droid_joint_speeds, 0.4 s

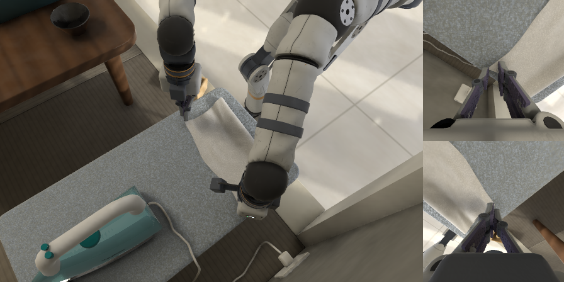R joints 124 -12 70 45 -70 -76 8, 520 76 252, 1 6 -100, 72 -70 -4, 0. L joints 134 -2 -41 57 47 -65 93, 541 351 219, -6 -4 -100, -76 -64 7, 18. Torso joints 312. Camera 725 422 879, -30 -34 -89, -80 60 4

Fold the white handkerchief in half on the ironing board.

[-0.01, 0.00, 0.00, -0.01, 0.00, 0.00, 0.00, 1.00, 0.21, -0.09, -0.12, 0.15, 0.03, -0.14, -0.06, 0.82, 0.001]
